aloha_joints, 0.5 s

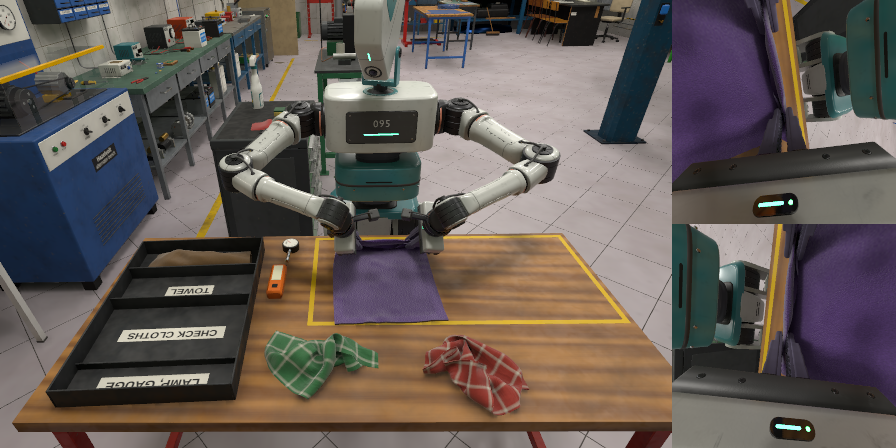R joints 79 32 -90 92 -59 91 -25, 322 -73 853, -61 24 -75, 77 -1 -63, 8. L joints 82 32 -95 92 -56 89 -28, 319 80 853, -62 -22 -75, -77 1 64, 9. Torso joints 309. Base. Camera 1299 -106 1535, -85 -2 -53, -1 100 -2
[1.439, 0.553, -1.661, 1.613, -0.980, 1.561, -0.489, 0.07, 1.382, 0.552, -1.578, 1.613, -1.028, 1.582, -0.435, 0.06, 0.309, 0.000, 0.000, 0.000]

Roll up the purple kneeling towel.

[1.367, 0.427, -1.668, 1.307, -0.860, 1.749, -0.594, 0.05, 1.319, 0.439, -1.583, 1.322, -0.907, 1.751, -0.544, 0.05, 0.309, 0.000, 0.000, 0.000]
